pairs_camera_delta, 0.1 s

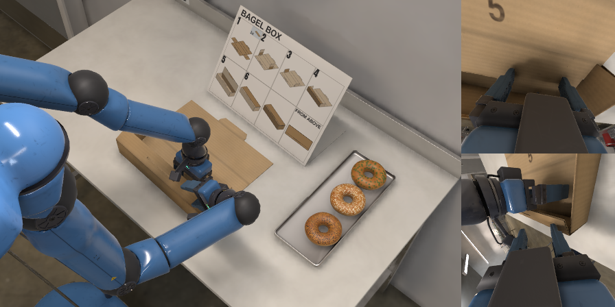R -99 106 1459, -58 -8 81, 44 80 40, 49. L -109 93 1588, -9 66 74, 74 55 -39, 94. Base. Camera 1356, 0 -59 -81

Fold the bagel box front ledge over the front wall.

R: position x=+0 y=+0 z=-5 rotation rx=+2.2 ry=-1.8 rz=+1.4 grip=+1 | L: position x=-1 y=+1 z=+2 rotation rx=-0.2 ry=-0.1 rz=+0.2 | base forward=+0 left=+0 turn_left=+0.0
